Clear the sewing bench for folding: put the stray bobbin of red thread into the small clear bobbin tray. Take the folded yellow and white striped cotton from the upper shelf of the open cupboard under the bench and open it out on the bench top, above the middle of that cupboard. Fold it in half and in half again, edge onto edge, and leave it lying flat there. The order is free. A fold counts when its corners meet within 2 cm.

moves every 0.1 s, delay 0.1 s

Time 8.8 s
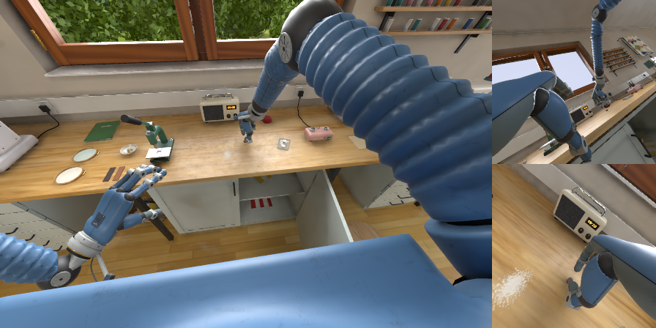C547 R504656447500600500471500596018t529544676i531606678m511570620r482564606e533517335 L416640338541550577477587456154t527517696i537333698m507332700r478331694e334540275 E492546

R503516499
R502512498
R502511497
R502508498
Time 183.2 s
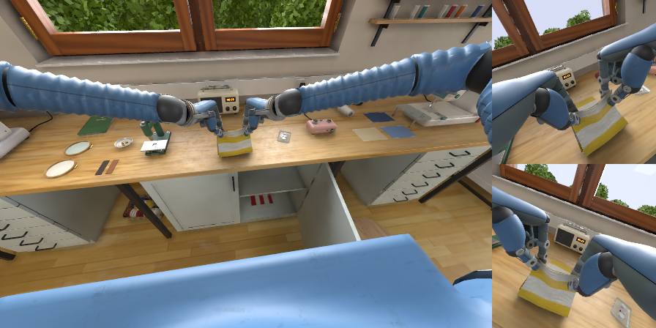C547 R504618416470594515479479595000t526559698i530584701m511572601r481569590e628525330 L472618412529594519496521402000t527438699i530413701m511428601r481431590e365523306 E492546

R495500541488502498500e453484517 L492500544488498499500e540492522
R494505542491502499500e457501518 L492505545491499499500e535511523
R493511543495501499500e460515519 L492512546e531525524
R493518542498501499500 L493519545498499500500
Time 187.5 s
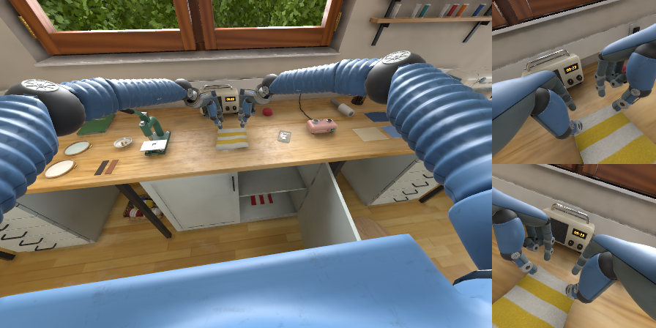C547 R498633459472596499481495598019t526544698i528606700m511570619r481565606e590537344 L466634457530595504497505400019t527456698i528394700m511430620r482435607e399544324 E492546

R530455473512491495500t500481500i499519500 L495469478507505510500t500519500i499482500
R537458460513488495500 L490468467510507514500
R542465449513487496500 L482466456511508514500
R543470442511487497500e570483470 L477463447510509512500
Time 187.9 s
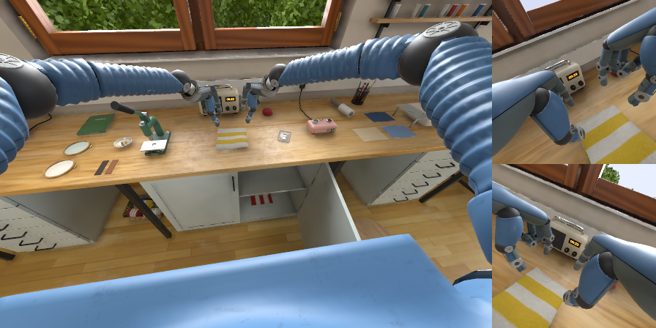C547 R505619454476597509473485595049t526524698i526627700m511570619r481565606e603523339 L464624453522597510493512401049t526477698i527374700m511430620r482435607e393530321 E492546

R543477437509488498500e572496467 L472465442507508509500
R542482435507489499500e571505464 L471468438505507505500
R541487433506491500500e570512460 L472474434504505501500
R539489431506493501500e568518456 L475478431504504499500
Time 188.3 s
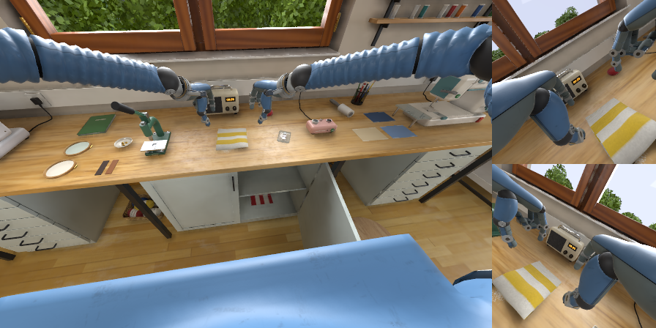C547 R519610437477595520461472588051t526522698i526628700m511570619r481565606e628520328 L456612438512597522483524404051t527478698i527373700m511430620r482435607e377514311 E492546

R536491429507496502500 L479483428504504498500
R534491428508498502500 L483487426504503497500
R531492428509500501500 L487491424505502498500e448519455
R528491427511502500500 L490494424507501498500
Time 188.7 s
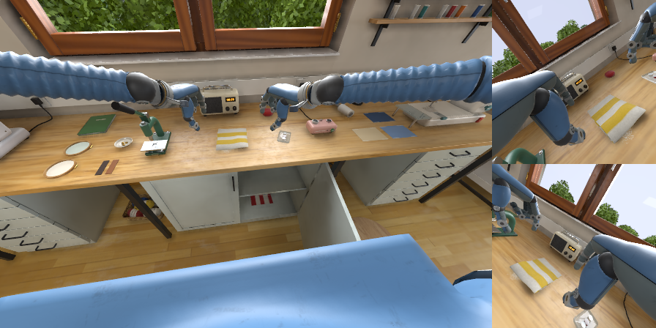C547 R531606417474592530458462582051t526522698i526628700m511570619r481565606e652529311 L448605417514595529480532407051t527478698i527373700m511430620r482435607e355515295 E492546

R522491434511502499500 L494495423509500500500
R516492445509502498500e526520466 L497496424511499502500
R510494463506501498500 L500497432511498503500
R505498480 L501497444510498504500
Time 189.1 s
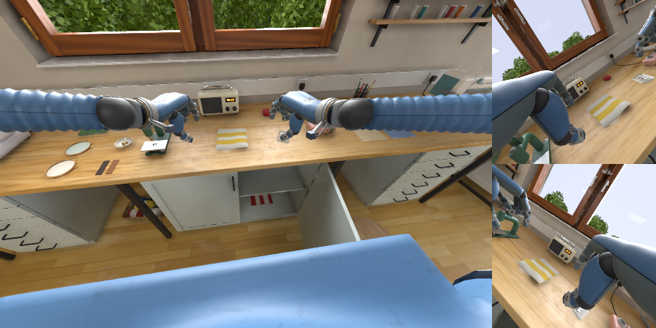C547 R539602397475587543460451577051t526522698i526628700m511570619r481565606e666538295 L445603394515590540481543412051t527478698i527373700m511430620r482435607e339525281 E492546

L501498463506499503500e492513490
L500499480
hold
R499499498499500500500
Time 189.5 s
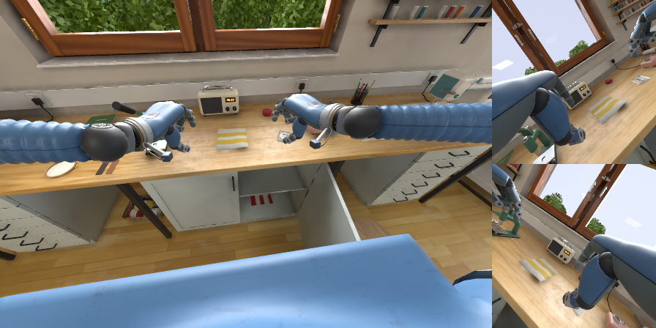C547 R540602393477586545460449576051t526522698i526628700m511570619r481565606e668539292 L446602381512586550482552416051t527478698i527373700m511430620r482435607e334530276 E492546

hold
hold
hold
R500498499
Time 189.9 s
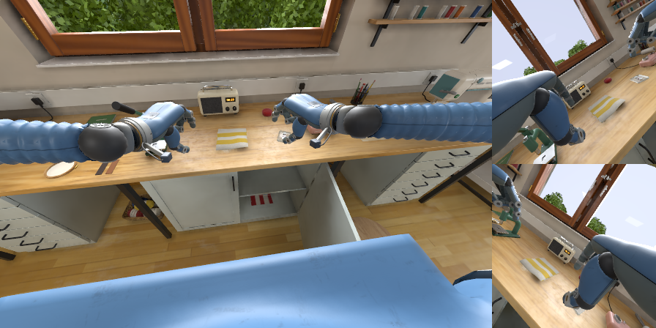C547 R540602392477586544460450577051t526522698i526628700m511570619r481565606e668539292 L445602380511586549481550416051t527478698i527373700m511430620r482435607e334530275 E492546

R498500500499500500500 L501501501499500500500
R491504504496499499500 L504505506495501500500
R481510509491498498500 L510512514490502500500
R469519517484497496500 L516520525484503499500
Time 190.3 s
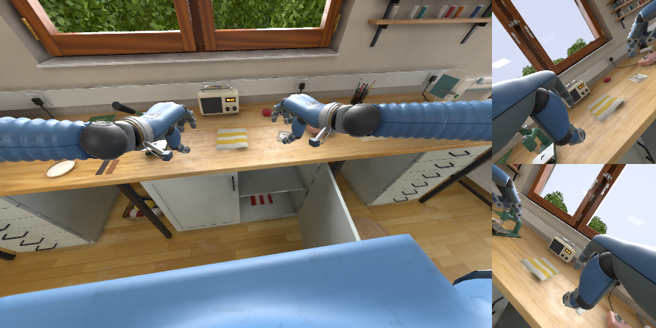C547 R539603393477588542460452578051t526522698i526628700m511570619r481565606e668539293 L446603381512588546480548414051t527478698i527373700m511430620r482435607e334529276 E492546

R460526523480496495500 L521527533480504498500
R454529525477495495500e439463562 L524529538477505498500e544471547
R453528525477495495500e432462560 L525529538477505498500
R457525522479496496500e432468553 L524525535479504497500
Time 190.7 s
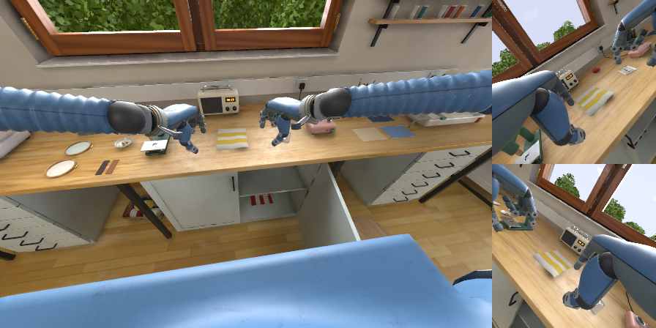C547 R527613399480596520454473584051t526522698i526628700m511570619r481565606e655529309 L453614390514596524476527407051t527478698i527373700m511430620r482435607e344521287 E492546

R460522520482497496500e435478546 L522522531482503498500e553479543
R463522519483497497500e439493542 L520521530483503498500e547497540
R463524520484497497500e438507541 L520523531484503498500e541521540
R464528519485497497500 L519527529485502498500e536537539
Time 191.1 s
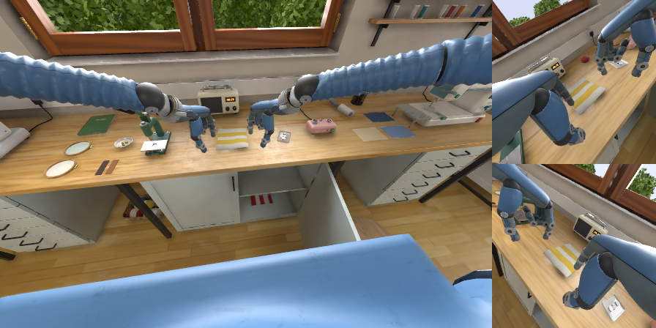C547 R515622404484599496449496586051t526522698i526628700m511570619r481565606e635520324 L460622399516599500472504404051t526478698i527373700m511430620r482435607e361513300 E492546

R471531515489498498500 L516531523489502498500e529539532
R480532509493499499500 L511533515493501498500
R490530504 L505531507
R496528502 L502528502
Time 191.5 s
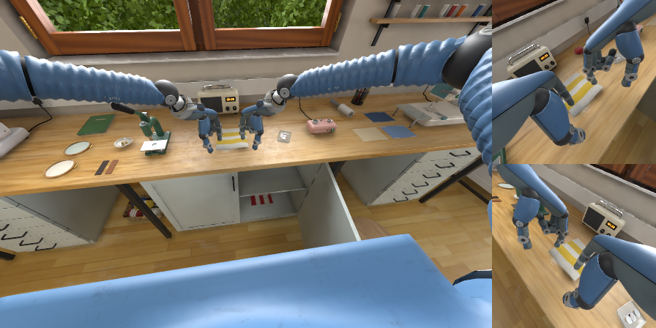C547 R506632408487597481446509584051t526522698i526628700m511570619r481565606e620525333 L465632405517597485469490405051t527478698i527373700m511430620r482435607e371522309 E492546

R500524501 L500524501
R500519502 L499520501
R500516503 L499516503
R500513502 L499513502
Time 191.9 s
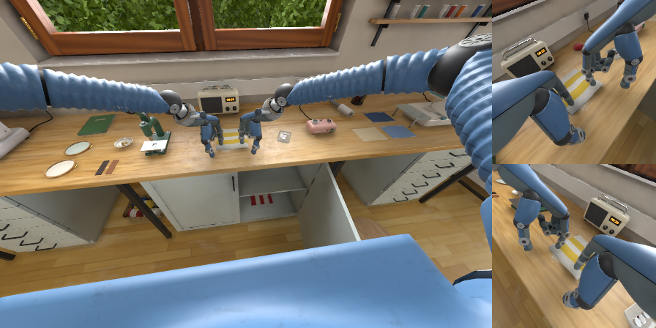C547 R506640409487597481446509584051t526522698i526628700m511570619r481565606e617529336 L466640406517597485469491405051t527478698i527373700m511430620r482435607e373527312 E492546

R499509501 L500509501
R500505500 L500505500
Li499497500
R501502499 L499502499
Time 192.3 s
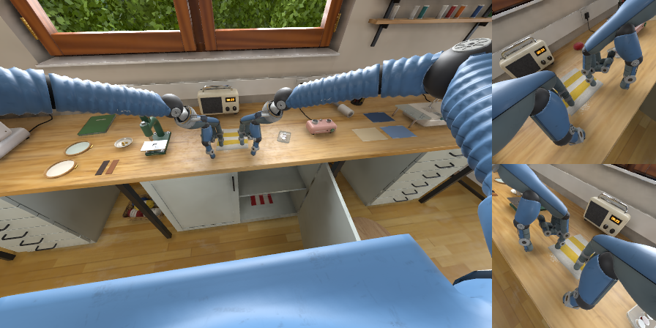C547 R505642411486597482446508584050t526522698i527626700m511570619r481565606e616531337 L466642408518597486469492405050t526478698i527375700m511430620r482435607e373529313 E492546

R501498498 L499498498i499496500
R501490498i499503500 L499490498i499495500
R500479498i499504500 L499480498i499495500
R501469497 L499469497500500501500i499496500
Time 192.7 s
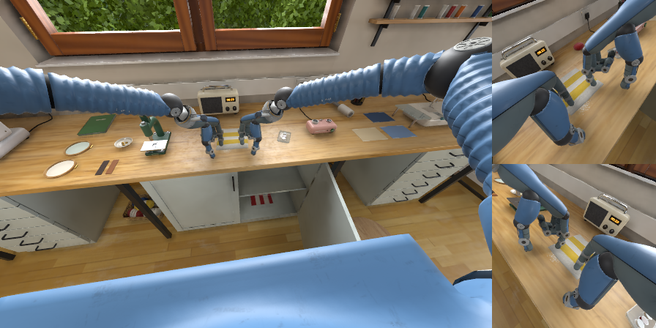C547 R506641410486597482447508584051t526522698i526627700m511570619r481565606e616531336 L466641407518597486470492405052t526479698i526372700m511430620r482435607e373529312 E492546

R503461495502500500500 L498460494502500501500i500499500
R510458491505501501500i500499500e518488490 L494458488505499501500i501502500e486484487
R522459486510502501500e533487481 L488459479510498501500e475480478
R531461480514503502500e546490473 L483462472514497501500e466483471
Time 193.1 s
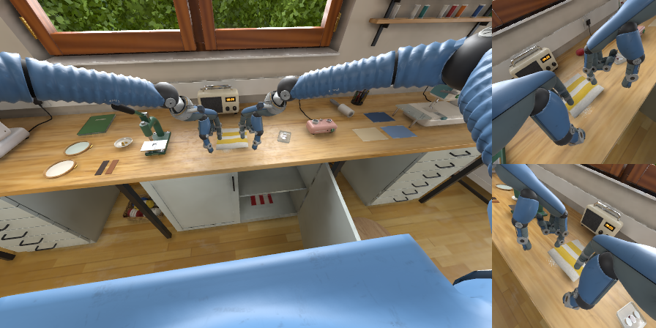C547 R507630409486598486447505585052t526522698i526629700m511570619r481565606e620525334 L464630406517598490470495405052t526478698i526371700m511430620r482435607e371522309 E492546

R535465476517503503500 L482466467517497501500e461491467
R536469474517503504500 L482469465518497501500e459503466
R537472473518503504500 L481472462518497501500e457514464
R541471472520504505500e558521456 L478471460520496502500e457516461
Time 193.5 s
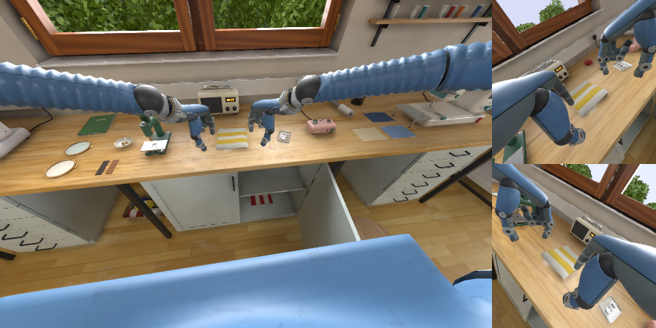C547 R518618404482598506451486586052t526522698i526628700m511570619r481565606e637523323 L458619398516598511474514404052t526478698i527372700m511430620r482435607e357518299 E492546

R545469470521504505500 L476469457521496502500
R547467468523504505500 L475467455523496502500
R544469469521504504500 L477468459521496502500
R536474474517503504500 L481474466518497501500
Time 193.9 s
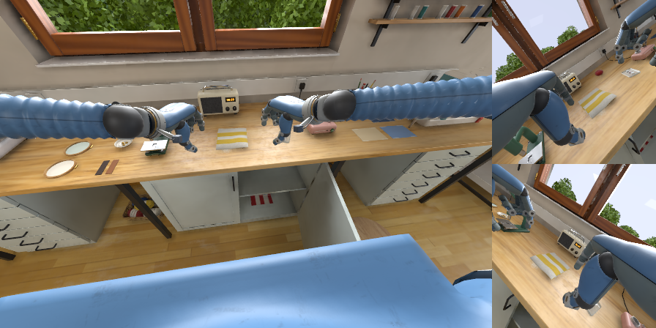C547 R532608397478592531457462582052t526522698i526628700m511570619r481565606e657531306 L450608387513592536479538410052t526479698i527372700m511430620r482435607e342525285 E492546

R525482483512502502500 L486482477512498501500
R514491491 L491491487
hold
hold
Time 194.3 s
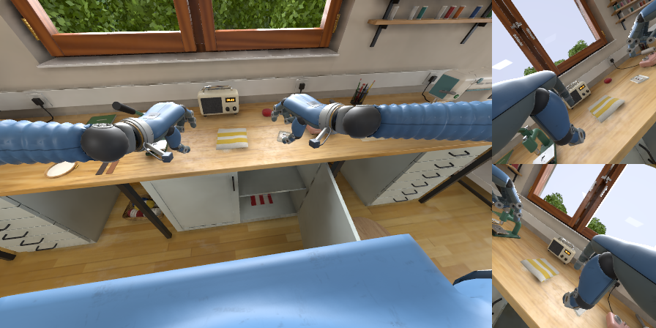C547 R540602393476586545460449576052t526522698i526628700m511570619r481565606e668538293 L446602381512586549481551416052t526479698i527372700m511430620r482435607e334531276 E492546

hold
R500498498
hold
hold
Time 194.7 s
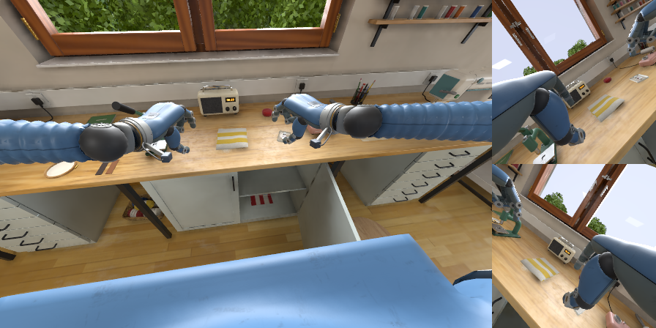C547 R540602392477587544460450577052t526522698i526628700m511570619r481565606e668538292 L445602380511587549481550416052t526479698i527372700m511430620r482435607e334530275 E492546

hold
hold
hold
hold
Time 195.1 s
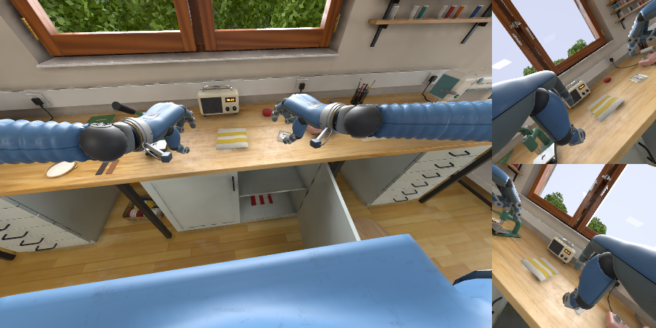C547 R540602392477587544460450577052t526522698i526628700m511570619r481565606e668538292 L445602380511587548481550415052t526479698i527372700m511430620r482435607e334530275 E492546

hold
hold
hold
hold
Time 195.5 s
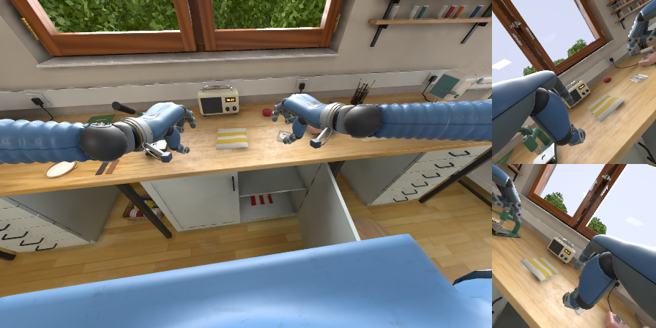C547 R540602392477587544460450577052t526522698i526628700m511570619r481565606e668538292 L445602380511587549481550415052t526479698i527372700m511430620r482435607e334530275 E492546

done
